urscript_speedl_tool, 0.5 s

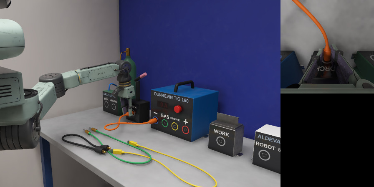R -63 390 1267, 10 99 10, -69 0 72, 20. Base. Camera 450, 0 22 98, 100 0 0

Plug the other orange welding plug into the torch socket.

speedl(in_tool([0.002, 0.000, 0.000, 0.00, 0.00, 0.00]), a=5)
rq_move(180)
set_base([0.000, 0.000, 0.000])
